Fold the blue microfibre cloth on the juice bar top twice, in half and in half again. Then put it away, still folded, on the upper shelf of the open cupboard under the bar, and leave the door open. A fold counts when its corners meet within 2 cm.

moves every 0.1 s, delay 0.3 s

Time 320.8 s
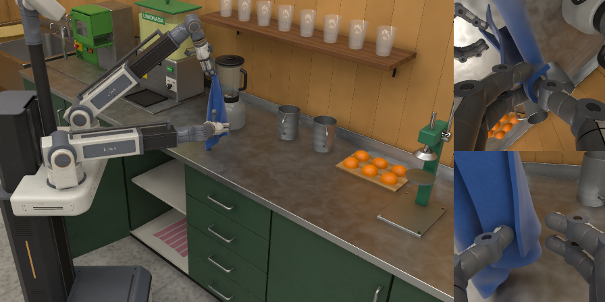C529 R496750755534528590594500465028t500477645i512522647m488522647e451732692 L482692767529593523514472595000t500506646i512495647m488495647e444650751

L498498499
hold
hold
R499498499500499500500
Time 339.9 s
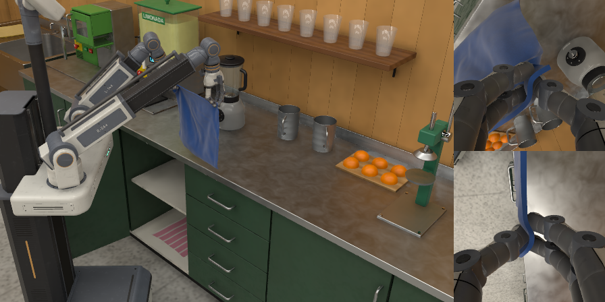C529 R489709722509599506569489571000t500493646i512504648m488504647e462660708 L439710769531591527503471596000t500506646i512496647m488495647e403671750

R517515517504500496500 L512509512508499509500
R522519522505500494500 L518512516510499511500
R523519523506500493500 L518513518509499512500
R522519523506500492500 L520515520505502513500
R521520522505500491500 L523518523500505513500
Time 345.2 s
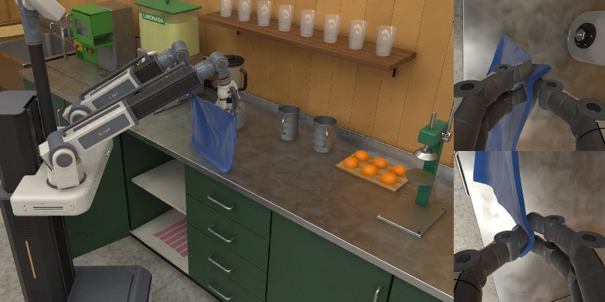C529 R506719726525595517566470569000t500493646i512504648m488504647e469672707 L456717771512591539558462572000t500506646i512496647m488495647e429675748

R488494466497500504500 L487499468486507497500
R489499466497500504500 L488503467486507497500
R489503466496500504500 L488504468486506497500
R488504466496500504500 L489503471486506497500
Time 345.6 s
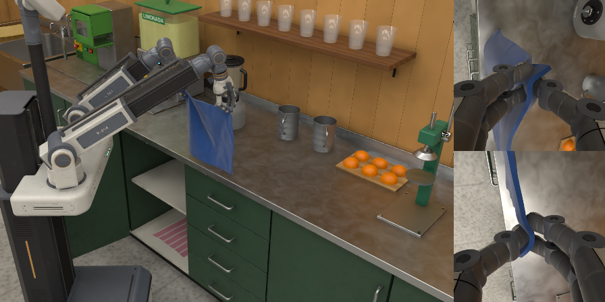C529 R500712710518598512568479571000t500493646i512504648m488504647e467663695 L449712755526592528560462570000t500506646i512496647m488495647e414671738

R489504468497500504500 L490503475487506498500
R491504472497500504500 L491502478489505499500
R493503477497500503500 L493502482491503499500
R494502482498500502500 L495501486493503500500
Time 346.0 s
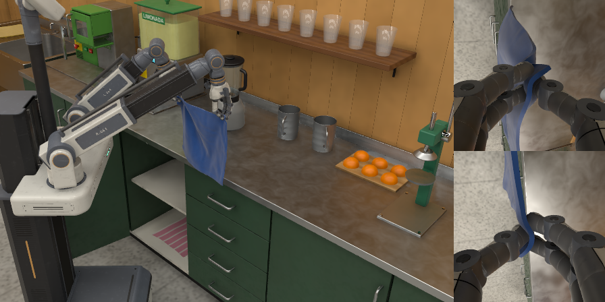C529 R496713697513599508568485571000t500493646i512504648m488504647e466664688 L446714743531595510564472571000t500506646i512496647m488495647e409672738

R495501487498500502500 L496501491495502500500
R496500491 L497500494497501500500
L498499497498501500500
hold
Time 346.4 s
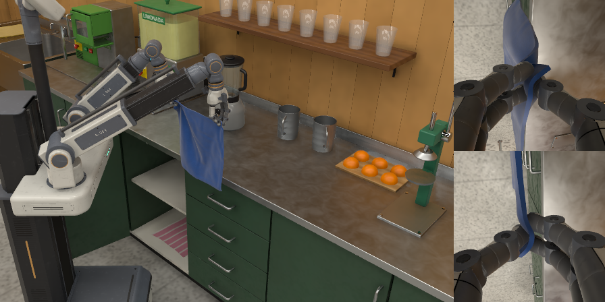C529 R493715688509599505569490572000t500493646i512504648m488504647e465665681 L443715736531595497568480571000t500506646i512496647m488495647e405673738

L499499500
hold
hold
hold
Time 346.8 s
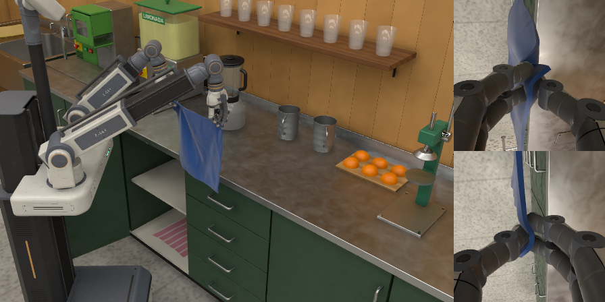C529 R493715687509600504569491572000t500493646i512504648m488504647e465665680 L443715735531595495568481570000t500506646i512496647m488495647e405673739

R499499500
hold
hold
R499499500
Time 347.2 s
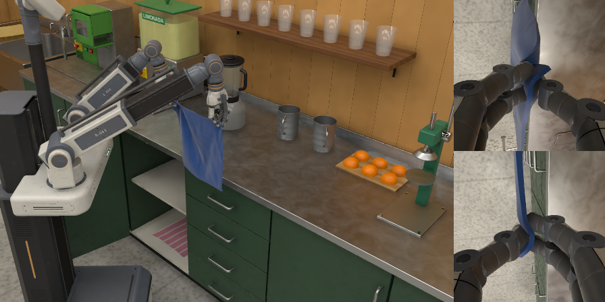C529 R493715687509600504569491572000t500493646i512504648m488504647e465665680 L443715735531595495568481570000t500506646i512496647m488495647e405673739

hold
hold
hold
hold
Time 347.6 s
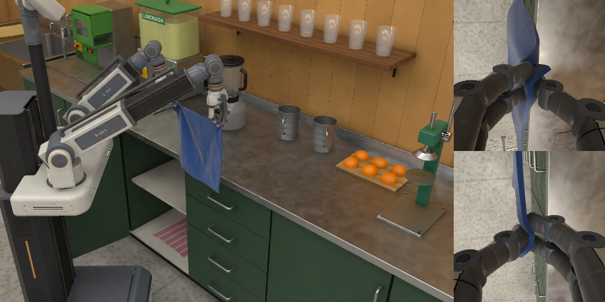C529 R493715687509600504569491572000t500493646i512504648m488504647e465665680 L443715735531595495568481570000t500506646i512496647m488495647e405673739

hold
hold
hold
hold
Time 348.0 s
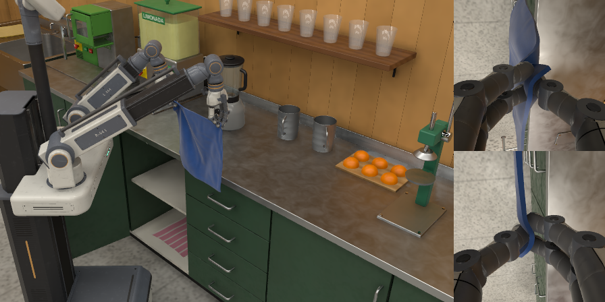C529 R493715687509600504569491572000t500493646i512504648m488504647e465665680 L443715735531595495568481570000t500506646i512496647m488495647e405673739

hold
hold
hold
hold
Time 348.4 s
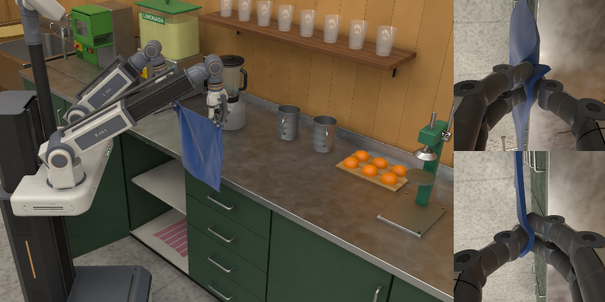C529 R493715687509600504569491572000t500493646i512504648m488504647e465665680 L443715735531595495568481570000t500506646i512496647m488495647e405673739

hold
hold
hold
hold
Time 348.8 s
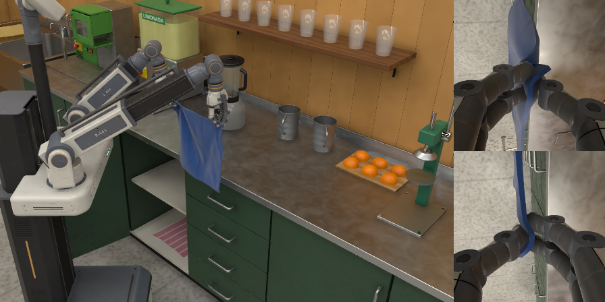C529 R493715687509600504569491572000t500493646i512504648m488504647e465665680 L443715735531595495568481570000t500506646i512496647m488495647e405673739

hold
hold
hold
hold
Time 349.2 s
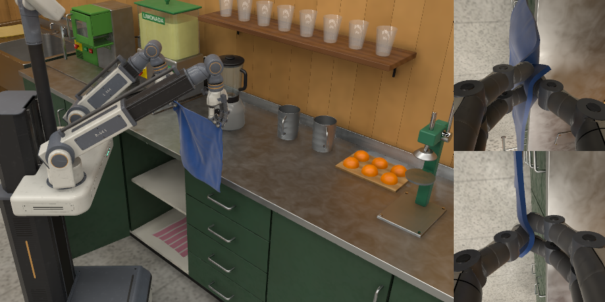C529 R493715687509600504569491572000t500493646i512504648m488504647e465665680 L443715735531595495568481570000t500506646i512496647m488495647e405673739

hold
hold
hold
hold
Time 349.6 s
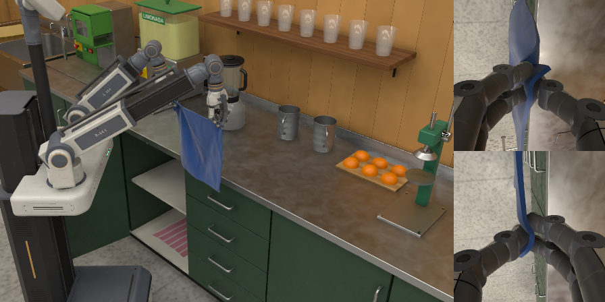C529 R493715687509600504569491572000t500493646i512504648m488504647e465665680 L443715735531595495568481570000t500506646i512496647m488495647e405673739

R499500500 L499500500501500500500
R502509500499500502500 L500504499504499501500
R505519499498500504500 L502509498507498502500
R507527499498500506500 L505515497511497503500
R508529501498500506500 L506519496515496504500
R509530506 L506520496516496505500
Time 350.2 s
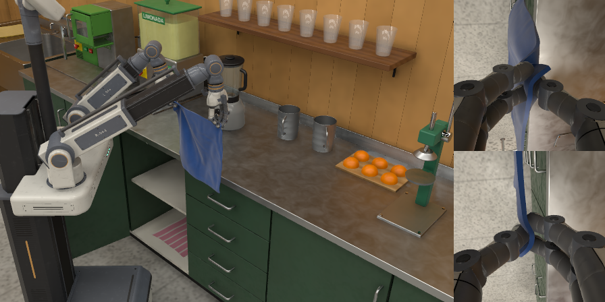C529 R494718687507600503569493572000t500493646i512504648m488504647e468669680 L443717735530595499568479570000t500506646i512496647m488495647e406675736

R509530512499500501500 L506521499515496505500
R511526518500500499500 L507525505511496507500
R515520523501500497500 L509528511506497509500
R518512526501500496500 L514526518503497510500
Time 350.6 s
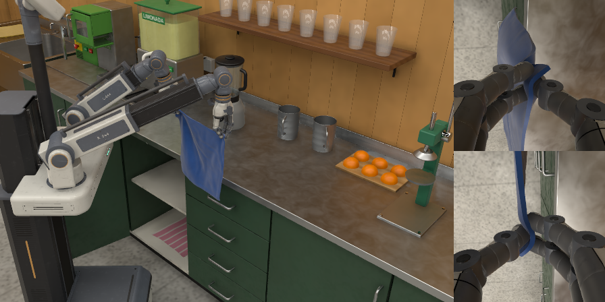C529 R497731688500600501569500572000t500493646i512504648m488504647e474680684 L446725734523595520566469569000t500506646i512496647m488495647e412682725

R520507528502500495500 L517522524501497509500
R520504529504501493500 L521514528501498508500
R519502530505501492500 L523508531501499507500
R517501531507500491500 L523504533500499506500
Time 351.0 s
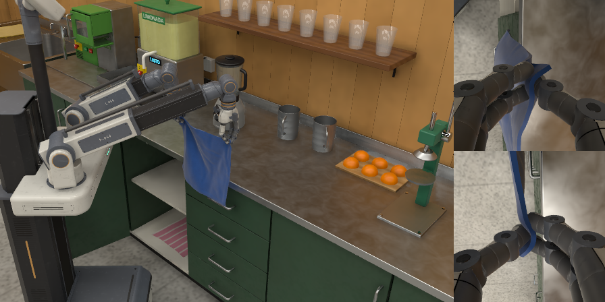C529 R504739698504600501569496572000t500493646i512504648m488504647e479685692 L451737740509595530566472569000t500506646i512496647m488495647e425690727

R516501531508500490500 L521502534499499505500
R516500530508500489500 L520501534499500505500
R517500530508501489500 L519501534499500505500
R518500527509501488500 L520500533499500505500
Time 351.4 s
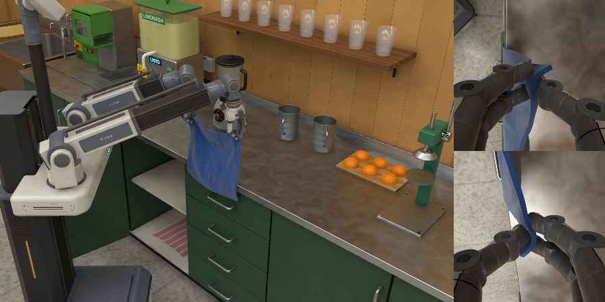C529 R513741712515598509568483571000t500493646i512504648m488504647e480687699 L460741753499596529568479571000t500506646i512496647m488495647e440691738

R518499525509501488500 L521500532499500504500
R519499524509501488500 L522499530499500503500
R520499523509501488500 L522499528499500503500
R520499522509502488500 L522499527499500502500
